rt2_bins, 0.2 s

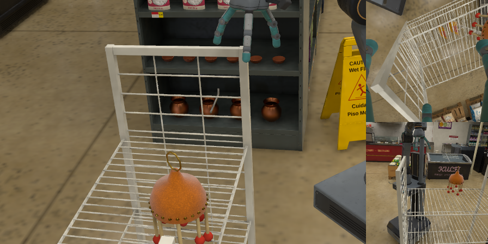R 206 386 350, -2 15 -99, 12 98 14, 142, tips 0 -82 147, 71 41 147, -71 41 147. Camera -867 1144 909, 77 -41 -50, -51 -85 -9

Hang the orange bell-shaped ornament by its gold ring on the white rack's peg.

0 105 155 130 144 134 114 0 128 128 128 128 128 128 128 128 128
